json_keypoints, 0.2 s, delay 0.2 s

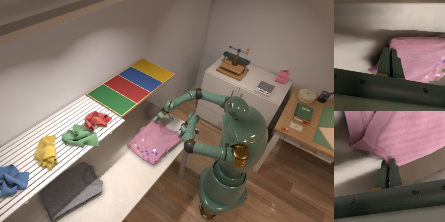R 683 -209 832, 52 14 -84, 32 88 34, 4. L 466 -83 829, 37 13 -92, 60 72 34, 2. Base. Camera 569 1137 2302, 2 -71 -70, -99 -10 8
{"right": {"points": [620.4, -226.2, 933.5, 679.2, -219.9, 828.4, 686.8, -198.9, 836.5]}, "left": {"points": [422.1, -99.3, 940.1, 472.6, -75.4, 833.3, 459.2, -91.6, 825.7]}, "base": [0.0, 0.0, 0.000]}

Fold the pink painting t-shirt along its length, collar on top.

{"right": {"points": [620.8, -226.9, 933.0, 679.9, -219.4, 828.3, 686.6, -200.8, 835.5]}, "left": {"points": [422.6, -99.7, 939.7, 472.4, -76.5, 832.5, 460.3, -91.2, 825.6]}, "base": [-37.2, -65.7, 0.001]}
